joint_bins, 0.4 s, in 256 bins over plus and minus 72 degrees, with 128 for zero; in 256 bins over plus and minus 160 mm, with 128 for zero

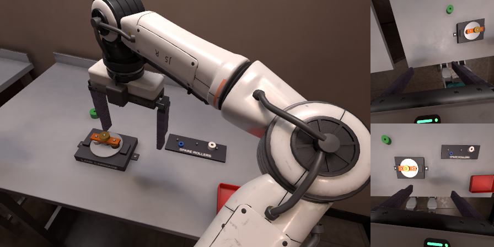R joints 127 29 -102 94 -58 94 -111, 428 -119 1088, 0 0 -100, -12 -99 0, 128. L joints -21 135 47 101 134 -96 40, 381 269 1147, 0 0 -100, 0 -100 0, 128. Torso joints 324. Base. Camera 126 -269 1470, 69 7 -72, 21 -97 10

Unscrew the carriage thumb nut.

119 104 120 109 127 115 158 133 128 128 128 128 128 128 128 255 128 128 128 128
